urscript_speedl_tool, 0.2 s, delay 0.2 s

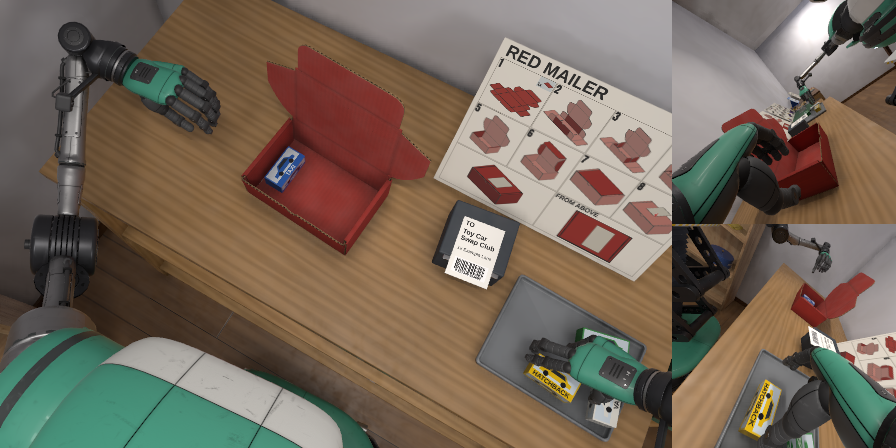R 381 875 60, -6 100 4, -79 -7 61, 96, tips 15 -11 123, 24 104 125, 6 105 126, -10 40 66, -22 39 59. L -230 810 476, 54 81 -23, -74 59 32, 44, tips 15 -18 124, 21 -76 125, 4 -77 126, -13 -77 121, -27 -79 109. Base. Camera 960, 1 94 34, 100 -2 0

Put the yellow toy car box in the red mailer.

speedl(in_tool([-0.008, -0.012, 0.090, 0.00, 0.00, 0.00]), a=5) # right
rq_move(0) # right
set_thumb([0.000, 0.000, 0.000]) # right
set_index([0.000, 0.000, 0.000]) # right
set_middle([0.000, 0.000, 0.000]) # right
set_ring([0.000, 0.000, 0.000]) # right
set_little([0.000, 0.000, 0.000]) # right
speedl(in_tool([0.000, 0.000, 0.000, 0.00, 0.00, 0.00]), a=5) # left
rq_move(137) # left
set_thumb([0.000, 0.000, 0.000]) # left
set_index([0.000, 0.000, 0.000]) # left
set_middle([0.000, 0.000, 0.000]) # left
set_ring([0.000, 0.000, 0.000]) # left
set_little([0.000, 0.000, 0.000]) # left
set_base([0.000, 0.000, 0.00])
